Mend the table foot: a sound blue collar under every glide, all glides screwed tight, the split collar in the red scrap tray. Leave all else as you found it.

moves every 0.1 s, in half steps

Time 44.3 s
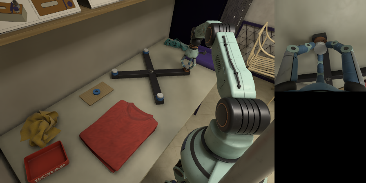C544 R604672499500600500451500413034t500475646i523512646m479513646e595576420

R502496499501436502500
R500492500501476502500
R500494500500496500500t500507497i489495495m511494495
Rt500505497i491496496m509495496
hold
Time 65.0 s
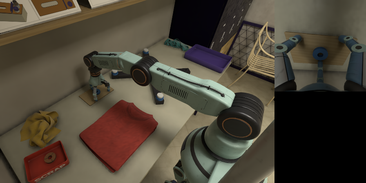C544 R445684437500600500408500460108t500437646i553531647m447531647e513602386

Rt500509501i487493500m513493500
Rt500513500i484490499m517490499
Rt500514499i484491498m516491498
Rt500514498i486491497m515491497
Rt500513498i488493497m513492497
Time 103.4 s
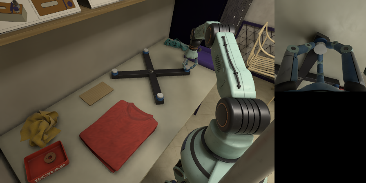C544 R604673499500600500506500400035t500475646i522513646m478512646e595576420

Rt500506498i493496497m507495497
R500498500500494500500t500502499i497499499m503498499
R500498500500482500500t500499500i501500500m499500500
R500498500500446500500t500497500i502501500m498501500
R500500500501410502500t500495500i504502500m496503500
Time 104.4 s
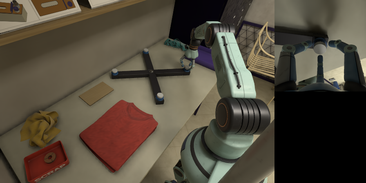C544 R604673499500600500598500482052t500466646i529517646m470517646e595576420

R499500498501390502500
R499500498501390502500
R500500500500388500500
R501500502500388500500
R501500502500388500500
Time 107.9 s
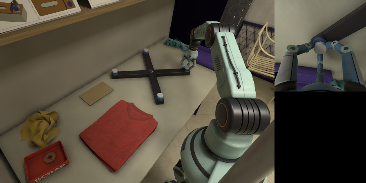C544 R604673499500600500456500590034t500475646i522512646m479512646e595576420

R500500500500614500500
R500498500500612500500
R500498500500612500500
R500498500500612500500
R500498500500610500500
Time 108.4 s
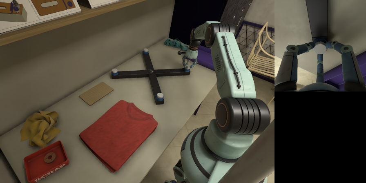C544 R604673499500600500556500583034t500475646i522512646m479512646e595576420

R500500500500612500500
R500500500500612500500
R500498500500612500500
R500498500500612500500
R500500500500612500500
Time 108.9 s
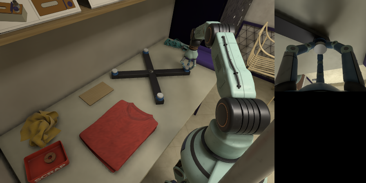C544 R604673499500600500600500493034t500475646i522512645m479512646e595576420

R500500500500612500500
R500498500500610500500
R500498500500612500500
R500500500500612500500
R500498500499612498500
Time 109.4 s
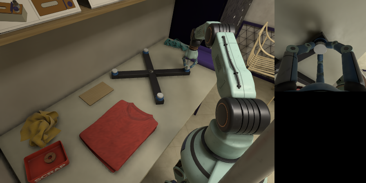C544 R604673499500600500554500416034t500475646i522512645m479512646e595576420

R500498500499604498500i485494494m513490493
R500500500500566500500
hold
hold
hold
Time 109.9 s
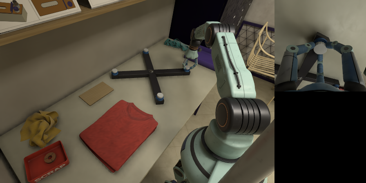C544 R604674499500600500507500400034t500475645i522513646m478512646e595576420

R500498500500494500500t500505498i493497497m507495497
R500498500500482500500t500499500i500499500m501500500
R500498500500448500500t500498500i502501500m498501500
R500500500500412500500t500496500i504502500m497502500
R500500500500394500500t500493500i506503500m494505500
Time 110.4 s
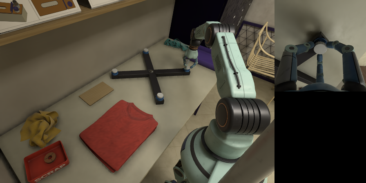C544 R604673499500600500552500415041t500471646i524515646m475513646e595576420

R500500500500392500500i506503501m494505500
R500500500501392502500t500496501m496503501
R500500500501390502500m499501500
R500500500500392500500
R500500500500392500500
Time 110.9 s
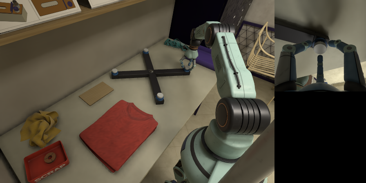C544 R604673499500600500600500500052t500466647i529517647m471517646e595576420

R500502500500392500500
R500500500501392502500
R500500500501392502500
R500500500500392500500
R500500500500390500500
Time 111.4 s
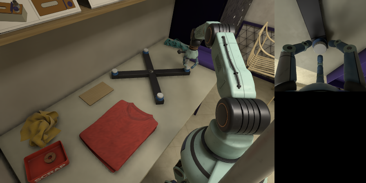C544 R604673499500600500553500585052t500466647i529517647m471517646e595576420

R500500500500392500500
R502500499500392500500
R500500500500392500500
R500500500500392500500
R500500500500392500500
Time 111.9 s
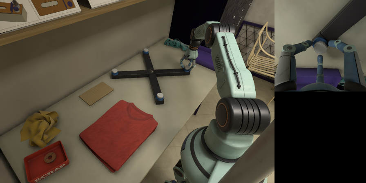C544 R604673499500600500456500590052t500466647i529517647m471517646e595576420

R500500500501392502500
R500500500501390502500t500505500i496497500m504498500
R500500500500392500500
R500500500500400500500t500510500i491495500m509495500
R500500500500442500500t500511500i490494500m510494500
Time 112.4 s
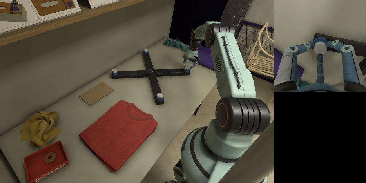C544 R604673499500600500401500516038t500474647i524514647m477514647e595576420

R500500500500496500500t500502499i497498499m502499499
R500500500500548500500t500506497i491494495m508495496
R500502500499586498500t500512494i483491491m515491492
R500500500499604498500t500515494i480490490m518489491
R500498500500606500500i481491491
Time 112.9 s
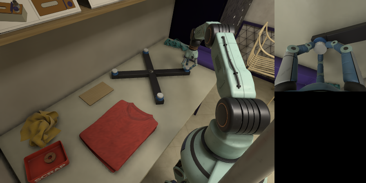C544 R604674499500600500429500570034t500475646i522512646m479513646e595577420

R500498500500606500500m516489492
R500498500500608500500
R500498500500606500500
R501498502500606500500
R501498502500606500500
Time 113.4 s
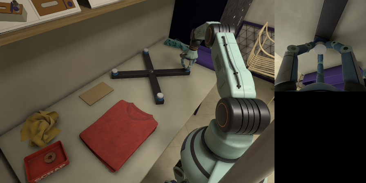C544 R604674499500600500520500598034t500475646i522512646m478513646e595576420

R500498500500606500500
R500498500499606498500
R500498500499606498500
R500498500500606500500
R500498500500606500500
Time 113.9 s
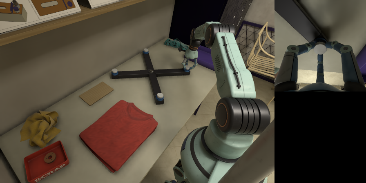C544 R604674499500600500593500536034t500475646i522512646m478513646e595577420

R502498499500606500500
R500498500500598500500
R500498500500562500500
R500498500500524500500m516488491
hold
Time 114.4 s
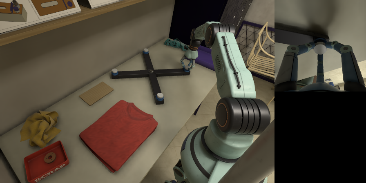C544 R604674499500600500598500479034t500475646i522512646m478513646e595576420

hold
R500498500499544498500t500513494i483492492m515489492
R500498500499580498500t500514494i482491491m516488491
R500498500500560500500
R502498499500524500500
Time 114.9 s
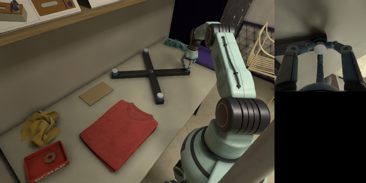C544 R604674499500600500583500445034t500475646i522512646m478513646e595577420

Rt500511495i485493493m514490493
R500498500t500509496i488494495m511492495
R500498500500506500500t500511496i486493494m513491494
R500498500500544500500t500510496i488494495m511492495
R500498500500576500500
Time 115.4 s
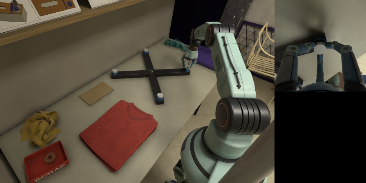C544 R604674499500600500568500426035t500475646i522512646m477512646e595577420

R500498500500558500500t500511496m512491494
Rt500512495i486492493m514490493
R500498500500504500500t500511496i488493495m512491494
Rt500510496i489494495m511492494
R500498500500506500500
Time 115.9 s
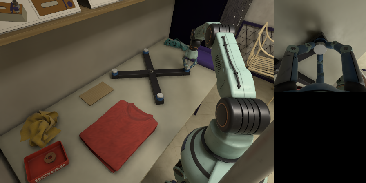C544 R604674499500600500553500415035t500475646i522512646m477512646e595577420

R500498500500544500500t500511496i486493494m513491494
R500498500500578500500t500512495m514490493
R500498500500558500500
R500498500500522500500t500513495i484491493m516489492
Rt500514494i483490492m517489491
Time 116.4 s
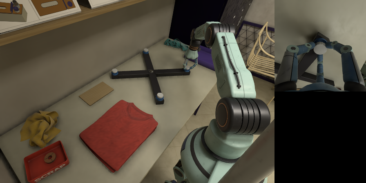C544 R604674499500600500517500401034t500475646i521512646m477512646e595576420

hold
Rt500511496i487493494m513491494
R500498500500494500500t500504499i496498499m505497499
R500498500500482500500t500499500i501501500m499500500
R500498500500448500500t500497500i503501500m497502500
R500498500500412500500t500495500i504502500m496503500
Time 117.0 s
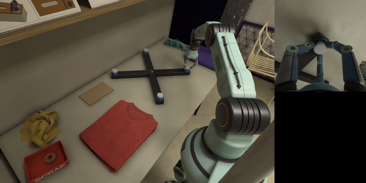C544 R604673499500600500535500406039t500473646i523514646m475513646e595576420

R500500500500394500500t500492500i507503500m494505500
R500502500500390500500t500494500m496503500
R499502498500390500500
R499500498501390502500
R500498500501390502500
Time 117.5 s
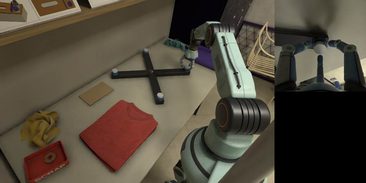C544 R604674499500600500598500480052t500466646i530517646m470517646e595576420

R501500502500392500500
R500500500500390500500
R500500500500390500500
R500500500500390500500
R500500500500390500500
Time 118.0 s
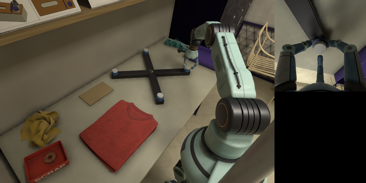C544 R604673499500600500568500573053t500466646i530517646m470517646e595576420

R500500500500390500500
R500500500501390502500
R500500500501390502500
R500500500500392500500
R500500500500390500500
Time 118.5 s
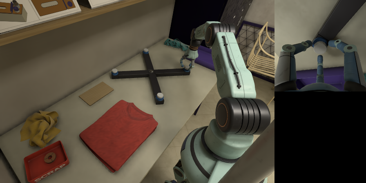C544 R604673499500600501483499598053t500466646i530517646m470517646e595576420

R500500500500390500500
R500500500500390500500
R500500500500392500500
R500500500500390500500
R500500500500390500500
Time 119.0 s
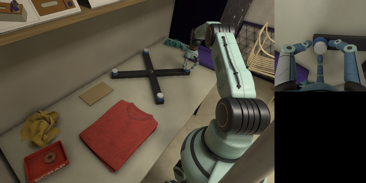C544 R604673499500600500407500536053t500466646i530517646m470517646e595577420

R500500500500392500500
R500500500500392500500
R500500500501390502500
R499500498501390502500t500504500i496498500m504498500
R500500500500390500500
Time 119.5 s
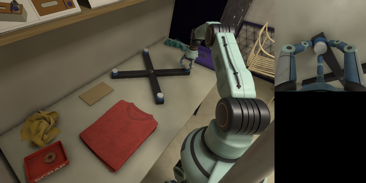C544 R604673499500600500421500438052t500466646i530517646m470517646e595577420

R500500500502400499500t500509500i492495500m508495500
R500500500500442500500t500511500i490494500m510494500
R500500500500494500500t500508500i493496500m507496500
R500500500500544500500t500502499i495498498m505498498
R500502500500578500500t500507496i488494494m512493494
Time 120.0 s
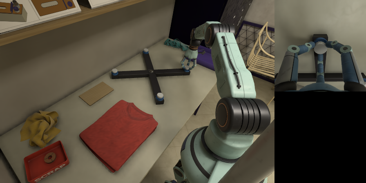C544 R604673499500600500460500408036t500475647i523513647m477514647e595576420

R500502500500592500500t500511494i484492491m515490491
R500500500500594500500t500508496i487495494m511492494
R500498500500592500500
R500498500500586500500m510491495
R500498500500556500500t500510496i484496494m511489494
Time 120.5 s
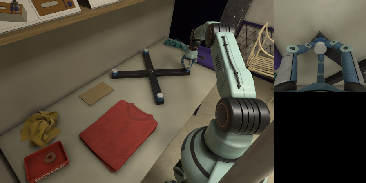C544 R604674499500600500403500475035t500475645i524509646m480515646e595576420

R500498500500522500500t500511496i481497493m512486493
Rt500513495i479497492m513484492
Rm512483492
R501498502500508500500i479498492m512482492
R501498502500546500500
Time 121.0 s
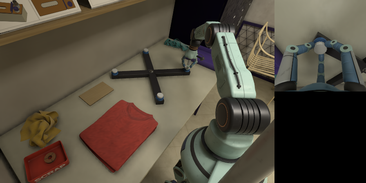C544 R604674499500600500401500485034t500475646i523509646m480516646e595576420

R500498500500586500500
R500498500500604500500i478499491m511481491
R501498502500602500500i479501492m510479491
R501498502500566500500i477503492m510478491
hold
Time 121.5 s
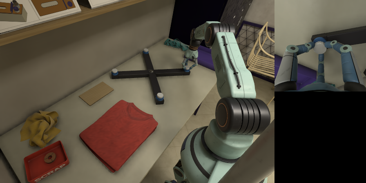C544 R604673499500600501419500558033t500474646i522510645m480514645e595576420

hold
Ri480501492m510480492
R500500500500504500500
R500500500499510498500m509479491
R500500500499514498500
